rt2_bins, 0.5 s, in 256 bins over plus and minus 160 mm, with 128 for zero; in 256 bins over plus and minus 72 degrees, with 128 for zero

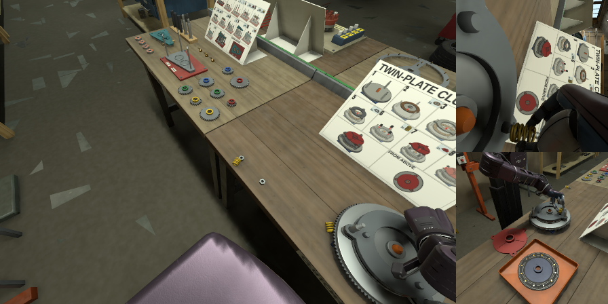R 527 -168 962, 56 -47 -68, 64 77 0, 9, tips 13 24 104, 13 53 105, 6 37 52, -9 36 47, -18 35 43. Base. Head 50 55. Camera 97 53 1433, 37 44 -82, 77 -64 0

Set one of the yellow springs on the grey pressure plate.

0 129 129 125 128 128 128 255 128 128 128 128 128 128 128 128 128 128 128 128 128 128 128 128 128 128 128 128
